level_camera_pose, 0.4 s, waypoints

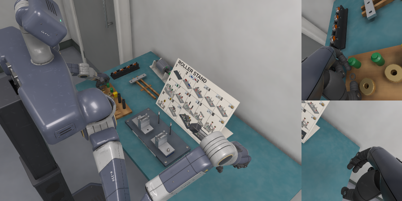R 246 764 457, 0 100 -1, 80 1 60, 41, tips 15 19 124, 23 74 126, 6 75 125, -10 40 66, -22 39 60. L -291 1121 1210, 0 100 1, -53 0 -85, 13, tips 18 -27 107, 17 -67 107, 7 -44 74, -10 -41 66, -21 -39 59. Base. Camera 1130, 0 71 70, 100 0 0
R561691364500600499580501560041t500500500i500500500m500500500r500500500l500500500 L427780553500600501447500415013t500500500i500500500m500500500r500500500l500500500 B500500500

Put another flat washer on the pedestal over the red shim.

R561691364500600499580501560040t500500501 L427780553500600501447500415005t500495500i501508500l500499499
